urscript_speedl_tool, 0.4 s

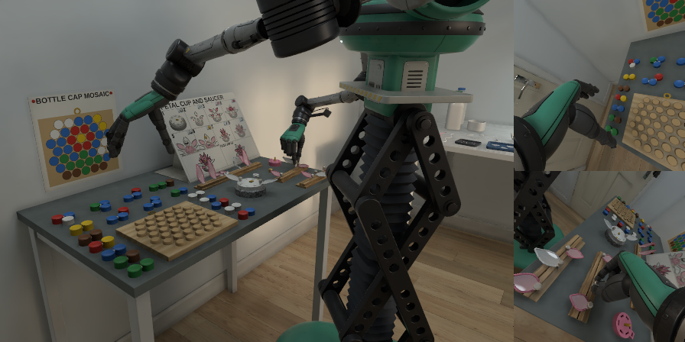R 149 424 1369, 4 100 -5, -56 -2 -83, 1, tips 15 35 125, 16 57 126, 7 44 68, -10 41 60, -22 40 54. L -250 230 814, 0 100 0, 99 0 11, 96, tips 15 12 123, 21 -106 124, 4 -106 125, -13 -107 122, -28 -104 102. Base. Camera 476, 0 32 95, 100 -1 0

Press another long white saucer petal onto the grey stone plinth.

speedl(in_tool([0.002, 0.003, 0.001, 0.00, 0.00, 0.00]), a=5) # right
rq_move(255) # right
set_thumb([0.000, 0.000, 0.000]) # right
set_index([0.000, 0.000, 0.000]) # right
set_middle([0.000, 0.000, 0.000]) # right
set_ring([0.000, 0.000, 0.000]) # right
set_little([0.000, 0.000, 0.000]) # right
speedl(in_tool([0.000, 0.000, 0.000, 0.00, 0.00, 0.00]), a=5) # left
rq_move(0) # left
set_thumb([0.000, 0.000, 0.000]) # left
set_index([0.000, 0.000, 0.000]) # left
set_middle([0.000, 0.000, 0.000]) # left
set_ring([0.000, 0.000, 0.000]) # left
set_little([0.000, 0.000, 0.000]) # left
set_base([0.000, 0.000, 0.000])
